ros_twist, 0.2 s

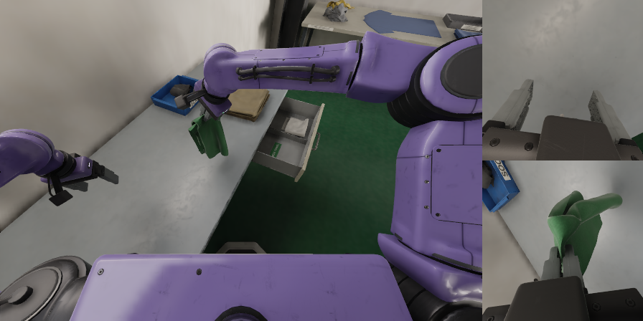R 523 113 1097, 34 37 -87, -59 -64 -50, 8. L 336 451 984, 13 5 -99, 29 -96 -1, 80. Base. Head 0 57. Camera 120 0 1453, 54 0 -84, 0 -100 0

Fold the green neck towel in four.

right_twist: {linear: {x: 0.000, y: 0.000, z: 0.000}, angular: {x: 0.00, y: 0.00, z: 0.00}}
right_gripper: {position: 0.004}
left_twist: {linear: {x: 0.000, y: 0.000, z: 0.000}, angular: {x: 0.00, y: 0.00, z: 0.00}}
left_gripper: {position: 0.081}
cmd_vel: {linear: {x: 0.000, y: 0.000}, angular: {z: -0.61}}
head: {pan: 0.00, tilt: 0.00}
